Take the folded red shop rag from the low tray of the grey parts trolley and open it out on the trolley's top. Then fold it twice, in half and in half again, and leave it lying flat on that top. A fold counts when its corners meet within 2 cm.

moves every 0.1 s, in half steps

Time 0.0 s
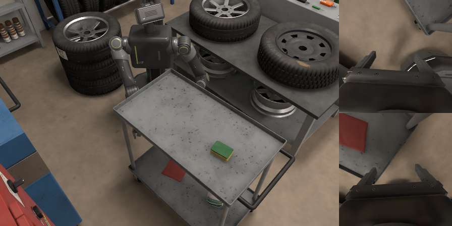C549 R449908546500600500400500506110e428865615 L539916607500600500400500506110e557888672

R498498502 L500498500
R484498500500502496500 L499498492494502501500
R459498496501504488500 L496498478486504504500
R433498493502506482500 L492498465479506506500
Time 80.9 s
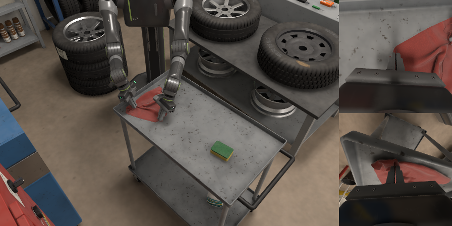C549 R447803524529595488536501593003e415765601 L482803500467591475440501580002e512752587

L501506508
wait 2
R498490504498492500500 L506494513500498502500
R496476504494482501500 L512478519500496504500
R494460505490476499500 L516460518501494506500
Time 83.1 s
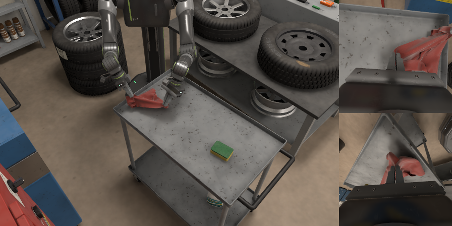C549 R446783525538591485492520598002e410763599 L490784508461588472433494574002e523762592

hold
hold
hold
R498500502500500502500
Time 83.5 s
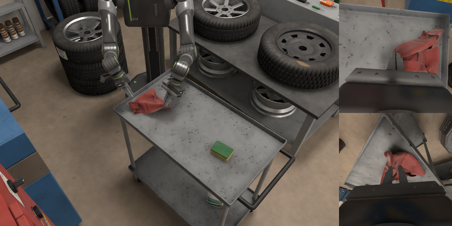C549 R445783525538591484492520598015e410763599 L490784508462588471433494574002e523762592

hold
hold
hold
R496496504502502498500 L498494504
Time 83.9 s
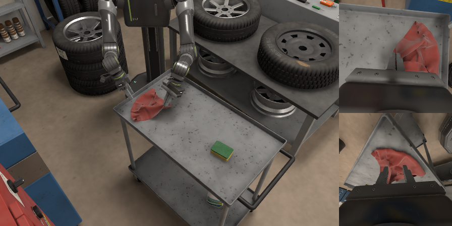C549 R445783525538591485492520598040e410763599 L490784508462588471433495574002e523762591

R491488507503504494500 L499478510498498502500
R485478510507508487500 L498458518497498506500
R481468512508512479500 L497442525495498509500
R477462515509514473500 L497430528495496511500
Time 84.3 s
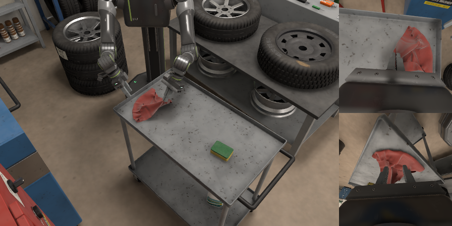C549 R443779526545588486500516599040e405763599 L490776511459585468432494573002e525763592

R476462519509514471500 L496424533495496513500
R475466525507512469506 L496422533495496513500
R475474533502508468500 L498422532495496513500
R476480539500504466511 L497422530495496513500
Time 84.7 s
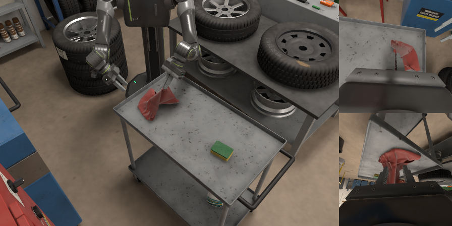C549 R438772530561578485511510599040e394768602 L490761517453581464430491571002e530762592

R478482541500504466500 L496422533495498513500
R479484543500504464505 L494422533495498513500
R477484543498504464500 L490424533499498512500
R475484543498504466506 L484424534501500512500
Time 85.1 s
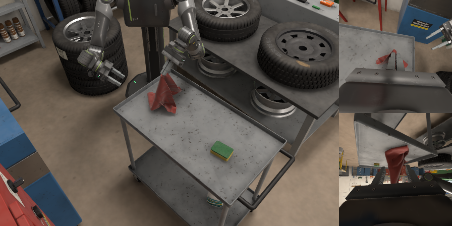C549 R432768540581556482518507598056e382777612 L488742525446574460429485569002e534757590

R475484543498502466500 L482426536503500510500
R474484541498504466504 L480426536503502510500
R474482541500504466500 L480426534503502510500
R476482541498502468503 L482426534503500510500
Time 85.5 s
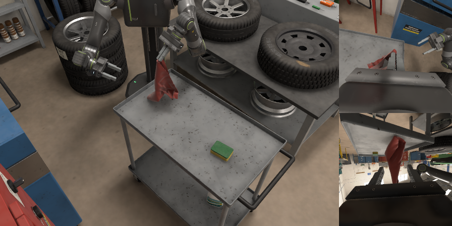C549 R427765548591536479521503598066e371784624 L484728531441571462431479569002e535748587

R480486534499502472500 L482426536503500510500
R485490526500502478500 L482426536503502510500
R492494515499502488500 L482428536503502510500
L484432534503502510500
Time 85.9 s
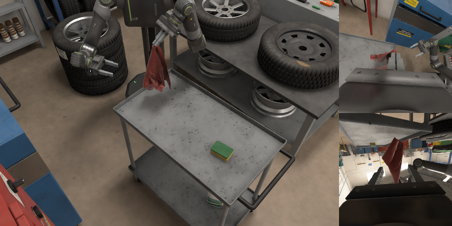C549 R423762555596518477524500597069e365787633 L480709540435567464433472569002e534738584

R502498502 L489442527503500508500
L492458519501500506500
L495478511
hold
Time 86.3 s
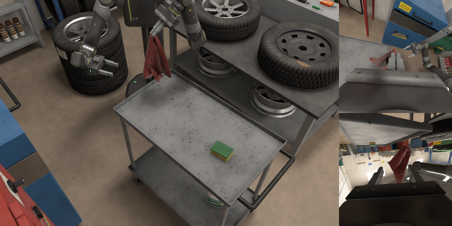C549 R423762555596518477524500597069e365787632 L478700544432565465435468569002e534732582

hold
hold
L500498504
R502498502
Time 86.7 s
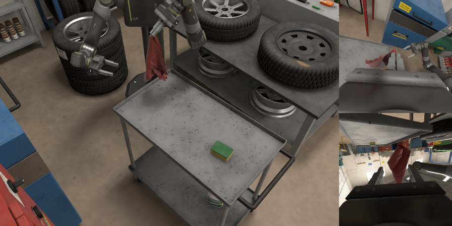C549 R423762555596518477524500597069e365787632 L478700544432565465435468569002e534732582

hold
R502500502
hold
hold
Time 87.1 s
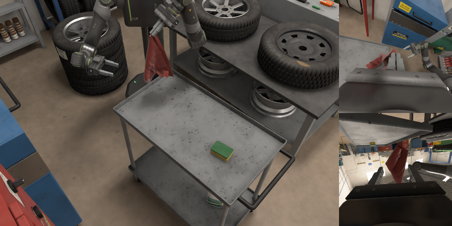C549 R423763555596518477524500597069e366787632 L477700544432565465435468569002e534732582

hold
hold
hold
hold
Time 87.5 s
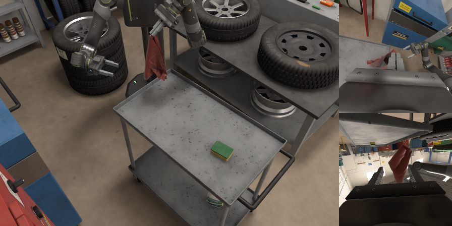C549 R423763555596518477524500597069e366787632 L477700544432565465435468569002e534732582

hold
hold
hold
hold
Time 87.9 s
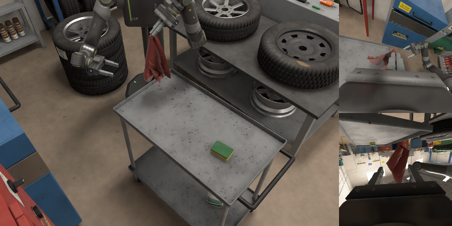C549 R423763555596518477524500597069e366787632 L477700544432565465435468569002e534732582

hold
hold
hold
hold
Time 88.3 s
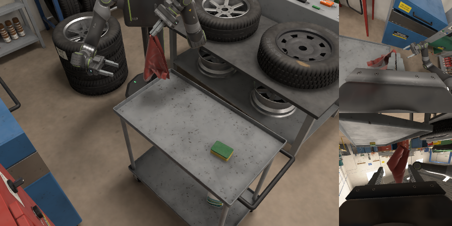C549 R423763555596518477524500597069e366787632 L477700544432565465435468569002e534732582

hold
hold
hold
hold
